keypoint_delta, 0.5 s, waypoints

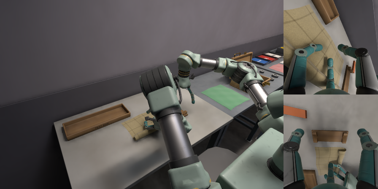R 234 525 761, 0 100 0, 10 0 -99, 142, tips 0 -83 146, 71 41 147, -71 41 146. L 58 578 643, -48 47 74, -25 -88 40, 47, tips 0 30 146, 27 -18 147, -27 -17 147. Base. Camera 618, 1 55 83, 100 -2 0

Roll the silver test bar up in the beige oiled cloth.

R500500500t500499500i500500500m500500500 L493504510502501498499494503t500500500i500501499m501501500 B500500500
